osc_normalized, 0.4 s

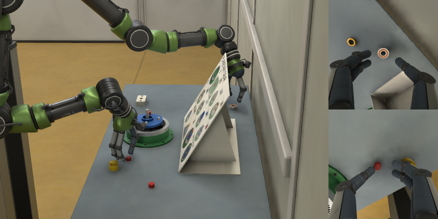R 354 -59 32, -2 -5 -100, -43 -90 5, 35, tips 0 -27 145, 12 26 147, -12 26 146. L 679 418 58, 0 0 -100, 67 -74 0, 51, tips 0 35 145, 12 -34 146, -12 -33 147. Base. Camera 748 -1570 852, -16 91 -39, 99 16 -2

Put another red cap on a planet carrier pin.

[0.014, 0.033, 0.002, 0.000, 0.000, 0.000, 0.44, 0.000, 0.000, 0.000, 0.000, 0.000, 0.000, 0.000, 0.000, 0.000, 0.000, 0.000, 0.000, 0.000, 0.000, 0.000, 0.18, 0.000, 0.000, 0.000, 0.000, 0.000, 0.000, 0.000, 0.000, 0.000, 0.000, 0.000, 0.000]
